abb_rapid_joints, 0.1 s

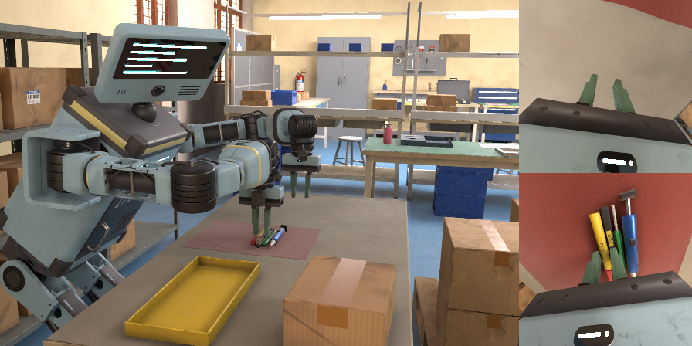R joints 122 13 -84 95 88 -96 -8, 487 2 24, 0 0 -100, 100 0 0, 18. L joints 132 45 -88 97 96 -97 -38, 547 245 74, -1 0 -100, -100 1 1, 30. Torso joints 277. Base. Camera 836 -1327 449, -25 95 -19, 97 26 1
T_ROB_R: MoveAbsJ [122.4,12.6,-83.7,95.0,88.0,-96.2,-7.6], vmax, fine, tool0;
T_ROB_R: g_MoveTo 18.5;
T_ROB_L: MoveAbsJ [131.9,45.4,-87.8,97.4,96.0,-96.7,-38.4], vmax, fine, tool0;
T_ROB_L: g_MoveTo 29.8;
Set_torso [277.3];
Set_base [0.0,0.0,0.0];

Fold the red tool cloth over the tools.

T_ROB_R: MoveAbsJ [122.7,12.6,-83.4,94.8,88.3,-96.4,-7.8], vmax, fine, tool0;
T_ROB_R: g_MoveTo 28.5;
Set_base [0.0,-0.1,0.0];
